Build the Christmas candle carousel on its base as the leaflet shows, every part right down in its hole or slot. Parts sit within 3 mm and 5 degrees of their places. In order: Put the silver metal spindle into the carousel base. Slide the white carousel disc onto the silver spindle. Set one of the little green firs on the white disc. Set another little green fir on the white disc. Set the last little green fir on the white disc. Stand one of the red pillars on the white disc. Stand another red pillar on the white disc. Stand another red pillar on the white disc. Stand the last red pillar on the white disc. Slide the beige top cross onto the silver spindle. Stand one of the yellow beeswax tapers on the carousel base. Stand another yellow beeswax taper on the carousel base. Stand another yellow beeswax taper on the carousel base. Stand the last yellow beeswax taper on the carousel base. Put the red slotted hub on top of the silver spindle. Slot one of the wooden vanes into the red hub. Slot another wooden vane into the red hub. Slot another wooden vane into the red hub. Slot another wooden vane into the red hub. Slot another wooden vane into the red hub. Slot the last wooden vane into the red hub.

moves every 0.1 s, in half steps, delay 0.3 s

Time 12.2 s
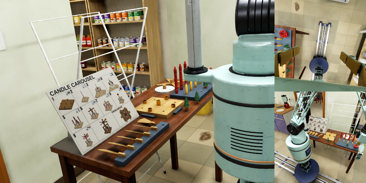C518 R673558623500600500582500443176e636383558

hold
R503492495
R509480487
R522474472
R534478455
R549490437
R557502427
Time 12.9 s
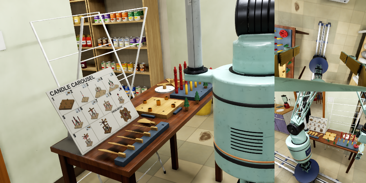C518 R675555621500600500582500443176e636382556

R557514429
R549522437
R538520452
R527516465
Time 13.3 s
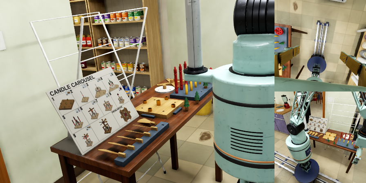C518 R687555606499600501582501443176e642379546

R513510478
R504504493
hold
hold
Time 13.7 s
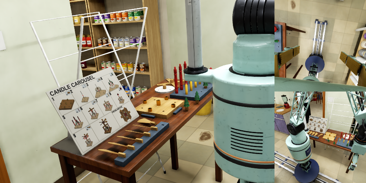C518 R693558598499600501582501443176e646379543

hold
B500500502
B499500506
B498500512
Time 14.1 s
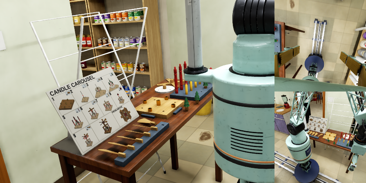C518 R693558598500600500582500443176e647379543

B498500518
B497500525
B496500531
B495500537
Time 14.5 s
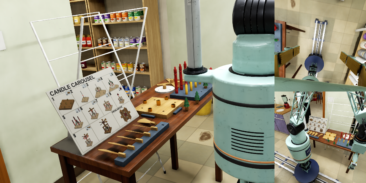C518 R688558600500600500584500446176e644379545

B494501542
B493501547
B492501552
B491502557
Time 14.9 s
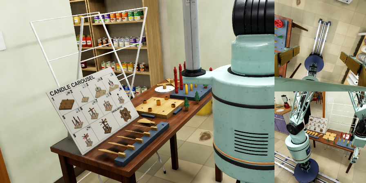C518 R676558608500600500588500453176e638380548

B490502561
B489503566
B489504570
B488505574
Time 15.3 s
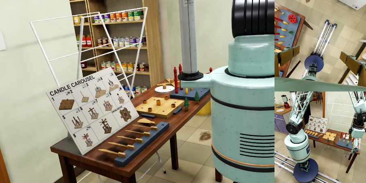C518 R651558617500600499595499468176e623380552

B487506576
B487506579
B487508582
B487509583
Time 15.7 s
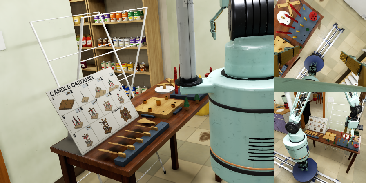C518 R615558624501600499599499489176e602380554

B487510584
B488511585
B488512586
B489513586
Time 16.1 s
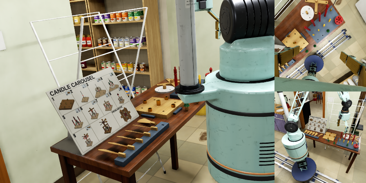C518 R566558620501600500599499517176e570380550

B490514585
B491513585
B491513584
B493514582
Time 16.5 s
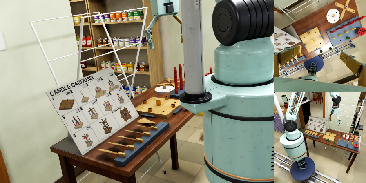C518 R520558606502600500591499542176e542380539

B495514579
B496513577
B496513574
B497512570
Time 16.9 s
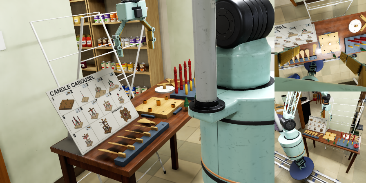C518 R485558586501600500580499561176e524380527

B498511567
B499509563
B500509558
B500508553
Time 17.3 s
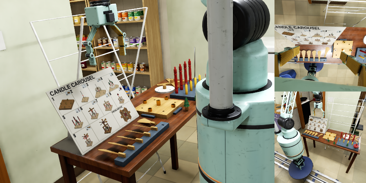C518 R451558556501600501562499578176e501380506

B500507548
B500506543
B500505538
B501504532
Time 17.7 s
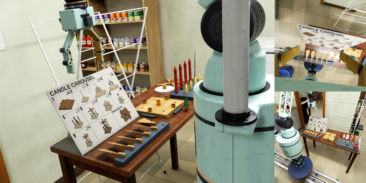C518 R434558536501600501551499586176e492380495

B501503526
B500502520
B500502514
B501501507
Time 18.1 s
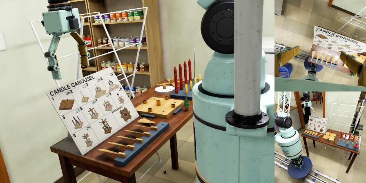C518 R423558520501600501541499591176e485379484

hold
hold
hold
hold
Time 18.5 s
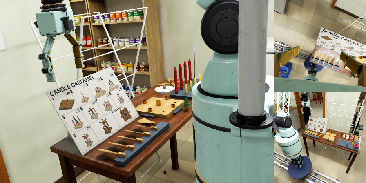C518 R419558514500600501538499593176e482379480

hold
hold
hold
hold
Re505504497
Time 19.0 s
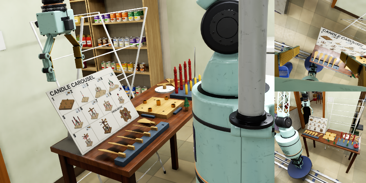C518 R420558514500600500538500593176e483379481

R500498500e511508493
Re513510493
Re515512492
Re517516492
Re518518490
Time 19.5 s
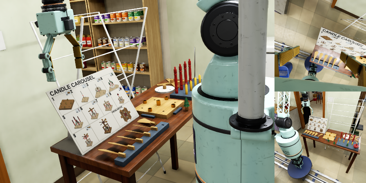C518 R420558514500600500538500593176e484380480

Re520520489
Re522522489
Re522524489
Re524526488
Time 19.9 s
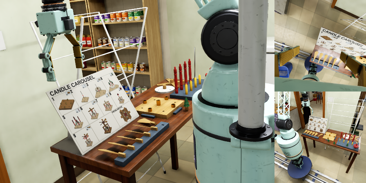C518 R420558514500600500538500593176e488384478

Re524528488
Re524530488
Re524530488
Re522530489
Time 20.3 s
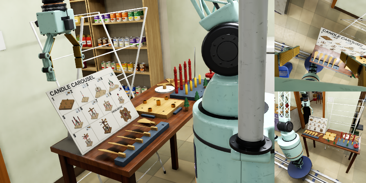C518 R420558514500600500538500593176e494390475

Re520530489
Re520530489
Re520532489
Re520532489
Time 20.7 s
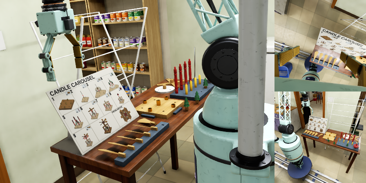C518 R420558514500600500538500593176e498395473

Re518532490
Re518532490
Re518534490
Re517536492
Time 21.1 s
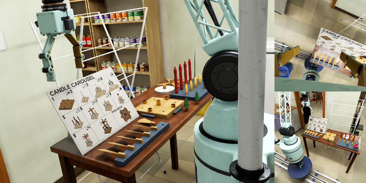C518 R420558514500600500538500593176e504403469

Re517536492
R500502500e513530493
Re509524496
Re505518497
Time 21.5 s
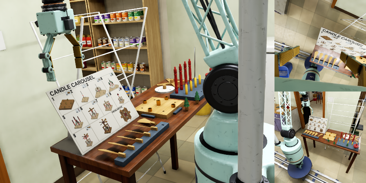C518 R420558514500600500538500593176e508410467

hold
Re502510500
hold
hold
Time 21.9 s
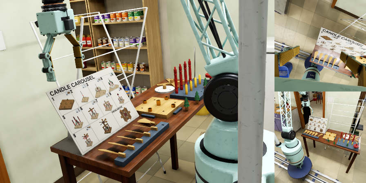C518 R420558514500600500538500593176e510414466

hold
hold
R512500514
R526496531
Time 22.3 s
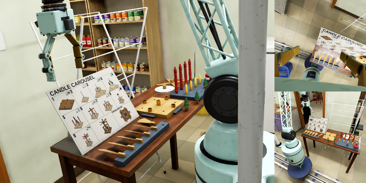C518 R420558514500600500538500593176e510415466

R543492549
R556492563
R567494574
R573496581
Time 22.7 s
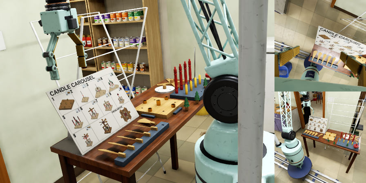C518 R425557520500600500538500593176e513414467

R576496585
R578494586503500497488
R576494585
R576496585503500495476
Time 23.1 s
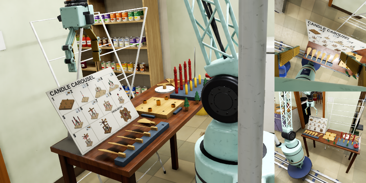C518 R440556537499600499537502593176e520413472

R576496585
R576496585505500495474
R578496584505500497500
R578498584503502497484
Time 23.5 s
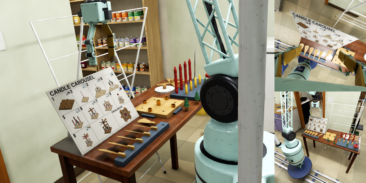C518 R456555555498600498537503593152e525413478

R578498584
R575496583505500495484
R577496582
R579498582503500495483
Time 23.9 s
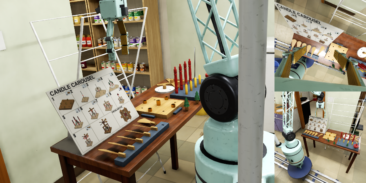C518 R471554571498600498538503593127e528414483

R580500584
R580502584503500497484
R579504582
R579506582505500495484
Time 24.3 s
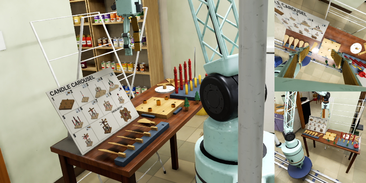C518 R490553591498600498538502593101e533417495

R577508582
R579508582503500497483
R580510584
R580510584503502497484
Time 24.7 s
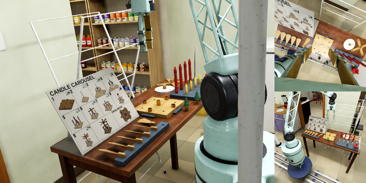C518 R507553609499600499537502593076e537421506

R576512585
R576512585503500497484
R576512585
R576510585503498497486
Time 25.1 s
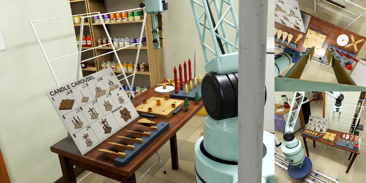C518 R524555627498600498538502593051e543427520

R574510587
R574512587504500499497
R574514585
R576512585504498499500
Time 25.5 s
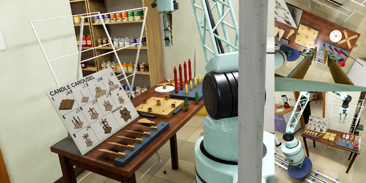C518 R540557645498600498537502593028e549435534

R574512587504498499500
R574512587504498501500
R572514588
R572514588502500500500
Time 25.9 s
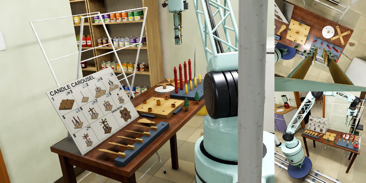C518 R557559663497600498536503593027e557447550

R570516588502500500500
R570516588
R560516580504498499500
R550516570
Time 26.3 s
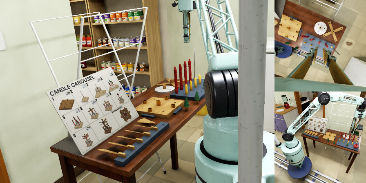C518 R572561682496600498535504594027e566465566

R542518562504500499500
R532522558
R519536545
R500552527
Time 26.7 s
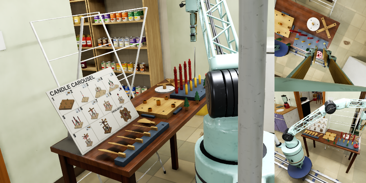C518 R583563695495600498534503594027e572482578

R490562511
R489568505
R492564502
R494550501
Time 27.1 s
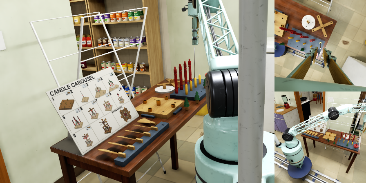C518 R586573703495600499535503594027e575499587

R498532499
hold
R500502500
hold
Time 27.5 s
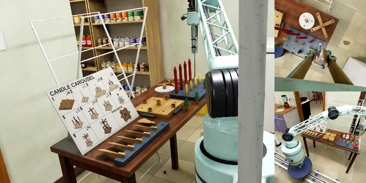C518 R585585703496600499535503594027e574497587

hold
hold
hold
R500498498500500500473
hold
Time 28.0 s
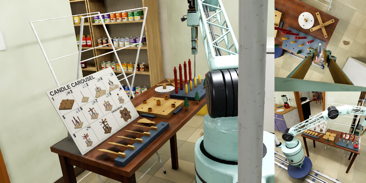C518 R585585703496600500535502594027e574496586

hold
hold
hold
hold
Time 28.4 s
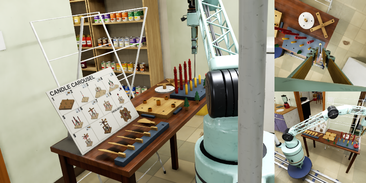C518 R585585703496600500535502594005e574496586

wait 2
R500484500
R500466500
R500448498
R501442494
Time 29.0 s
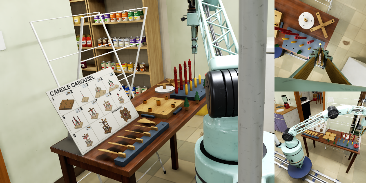C518 R585584703496600500535502594005e574496586

R501442477
R500446457
R495450437
R490456424
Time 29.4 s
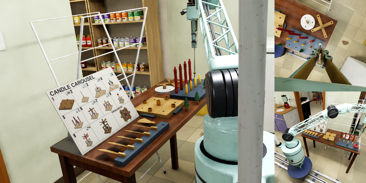C518 R585573702496600500535501594005e573494585

R482462416
R471472412498500499500
R460478409
R451486409495500497500
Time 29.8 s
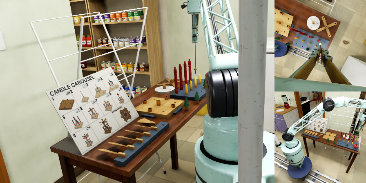C518 R583564688496600501535501594005e572474573

R443490409
R436492413496498499500
R435492417496498499500
R433494417
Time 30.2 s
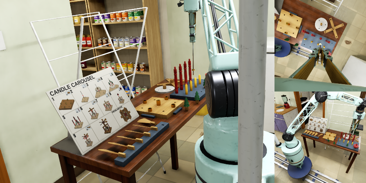C518 R572560666497600501535499594005e565448550

R431492420
R428490423496500501500
R426488423496500499500
R425488425
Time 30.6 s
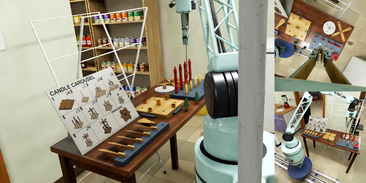C518 R558559647499600502534499594005e557435535

R421488426
R420490431
R420496431496498501500
R420504431
